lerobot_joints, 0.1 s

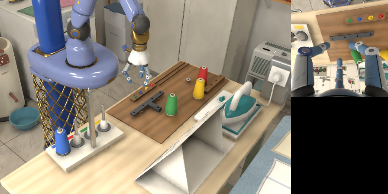R joints -30 17 -41 113 13 54 -69, 454 -35 175, 0 -1 -100, 61 79 -1, 56, tips 0 -36 146, 31 18 146, -31 18 147. Torso joints 593. Base. Camera 1142 -930 916, -47 65 -59, 79 61 4
{"j1.pos": -30.1, "j2.pos": 17.3, "j3.pos": -40.6, "j4.pos": 113.2, "j5.pos": 13.2, "j6.pos": 54.2, "j7.pos": -69.2, "grip.pos": 39, "thumb_x.pos": 0.0, "thumb_y.pos": -36.4, "thumb_z.pos": 146.4, "index_x.pos": 30.9, "index_y.pos": 17.9, "index_z.pos": 146.3, "middle_x.pos": -30.6, "middle_y.pos": 17.9, "middle_z.pos": 146.9, "t1.pos": 593.4, "forward.pos": 0.0, "left.pos": 0.0, "turn_left.pos": 0.0}

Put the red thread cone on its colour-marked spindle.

{"j1.pos": -36.3, "j2.pos": 20.2, "j3.pos": -40.2, "j4.pos": 109.9, "j5.pos": 15.6, "j6.pos": 55.4, "j7.pos": -63.6, "grip.pos": 39, "thumb_x.pos": 0.0, "thumb_y.pos": -36.0, "thumb_z.pos": 146.3, "index_x.pos": 31.0, "index_y.pos": 18.0, "index_z.pos": 146.2, "middle_x.pos": -30.9, "middle_y.pos": 18.2, "middle_z.pos": 146.9, "t1.pos": 593.6, "forward.pos": -0.1, "left.pos": -0.2, "turn_left.pos": 0.0}
